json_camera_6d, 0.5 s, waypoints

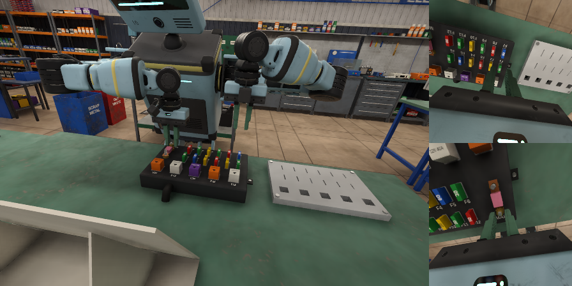R -147 -4 663, -6 90 44, -99 -12 12, 19. L 80 -55 573, -5 89 45, 98 12 -13, 21. Base. Camera 371, 6 -90 -44
{"right": {"position": [-0.147, -0.004, 0.663], "rotation": [-0.157, 0.427, -0.890, -0.986, -0.121, 0.116], "gripper": 0.019}, "left": {"position": [0.080, -0.055, 0.573], "rotation": [0.167, -0.432, 0.886, 0.984, 0.123, -0.125], "gripper": 0.021}, "base": [0.000, 0.000, 0.000]}

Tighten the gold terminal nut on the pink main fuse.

{"right": {"position": [-0.151, -0.004, 0.663], "rotation": [0.344, 0.430, -0.834, -0.937, 0.104, -0.333], "gripper": 0.020}, "left": {"position": [0.080, -0.055, 0.573], "rotation": [0.167, -0.432, 0.886, 0.984, 0.123, -0.126], "gripper": 0.020}, "base": [0.000, 0.000, 0.000]}
